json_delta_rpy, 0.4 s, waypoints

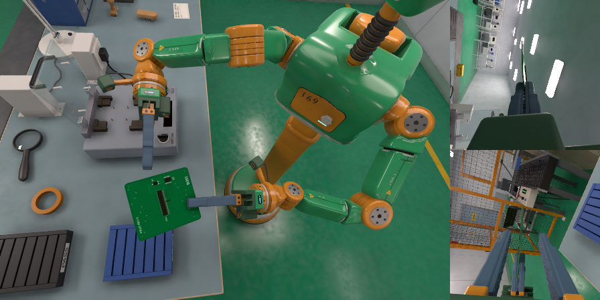R 524 -190 306, 70 65 -29, -6 -35 -94, 40. L 517 -77 268, 72 -65 22, 6 38 92, 0. Camera 593 7 719, -41 -22 -88, -63 77 10

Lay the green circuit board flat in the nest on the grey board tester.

{"right": {"position": {"x": 3.6, "y": -64.2, "z": 14.0}, "rotation": {"roll": -5.4, "pitch": -5.2, "yaw": -10.7}}, "left": {"position": {"x": -0.1, "y": -72.3, "z": 6.0}, "rotation": {"roll": -3.3, "pitch": 4.8, "yaw": 9.3}}}
